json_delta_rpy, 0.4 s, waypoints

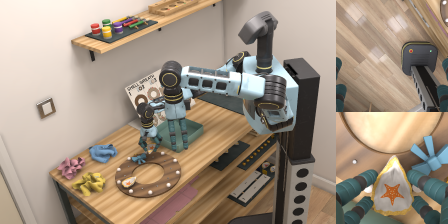R 571 -176 90, 0 -1 -100, 96 -27 0, 32, tips 19 -23 131, 19 24 130, -19 32 131, -19 -32 131. L 452 358 524, 0 0 -100, 0 -100 0, 112, tips 19 66 131, 19 -66 131, -19 -66 131, -19 66 131. Base. Camera 495 1372 1242, -2 -85 -53, -99 8 -10

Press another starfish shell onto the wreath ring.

{"right": {"position": {"x": 1.8, "y": -2.2, "z": -30.0}, "rotation": {"roll": 0.3, "pitch": 0.0, "yaw": 0.1}, "grip": 0.15, "thumb": {"thumb_x": -0.1, "thumb_y": 2.3, "thumb_z": -0.4}, "index": {"index_x": 0.0, "index_y": -3.7, "index_z": -1.2}, "middle": {"middle_x": 0.0, "middle_y": -10.8, "middle_z": -1.9}, "ring": {"ring_x": 0.0, "ring_y": 10.8, "ring_z": -1.9}}, "left": {"rotation": {"roll": 0.0, "pitch": -0.1, "yaw": 0.0}}, "base": {"forward": 0.4, "left": 0.4, "turn_left": 0.0}}
